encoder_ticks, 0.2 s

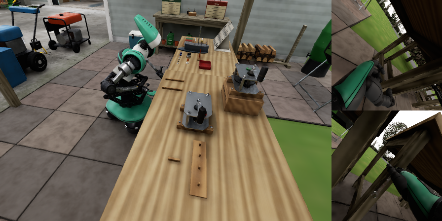R joints -22 52 -26 144 -73 -66 98, 395 -223 530, 58 -15 -80, 78 -18 59, 28, tips 55 104 74, 26 138 103, 4 156 99, -17 145 97, -40 123 85. L joints -24 47 4 109 163 -39 -42, 383 215 494, 13 -99 -7, -97 -15 20, 28, tips 16 -17 107, 16 -77 108, 6 -44 74, -10 -40 66, -22 -39 59. Torso joints 5. Base. Camera 644 -1504 1447, -11 78 -62, 98 18 5
1800,2644,1752,3684,1218,1295,3161,28,55,104,74,26,138,103,4,156,99,-17,145,97,-40,123,85,1778,2580,2097,3292,3904,1600,1568,28,16,-17,107,16,-77,108,6,-44,74,-10,-40,66,-22,-39,59,5,0,0,2048

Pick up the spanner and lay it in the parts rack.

1800,2644,1752,3684,1216,1295,3161,28,55,104,74,27,143,97,4,155,101,-17,145,97,-40,123,85,1777,2580,2097,3292,3904,1600,1568,28,16,-17,107,16,-76,108,6,-44,74,-10,-40,66,-21,-39,59,5,0,0,2048
